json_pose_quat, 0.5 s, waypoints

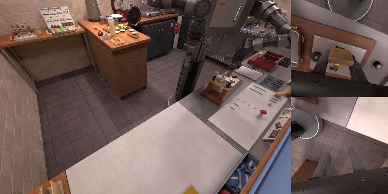R 432 -350 1182, 0 0 -100, 90 -45 0, 42. L 274 156 950, 1 1 -100, -61 80 0, 43. Base. Camera 1112 -696 1580, -70 8 -71, 10 99 0
{"right": {"position": [0.432, -0.350, 1.182], "rotation": [0.001, -0.850, -0.526, -0.001], "gripper": 0.042}, "left": {"position": [0.274, 0.156, 0.950], "rotation": [0.004, -0.319, 0.948, 0.002], "gripper": 0.043}, "base": [0.000, 0.000, 0.000]}

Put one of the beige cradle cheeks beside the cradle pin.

{"right": {"position": [0.431, -0.351, 1.183]}, "left": {"position": [0.274, 0.156, 0.941], "rotation": [0.004, -0.290, 0.957, 0.002], "gripper": 0.033}}
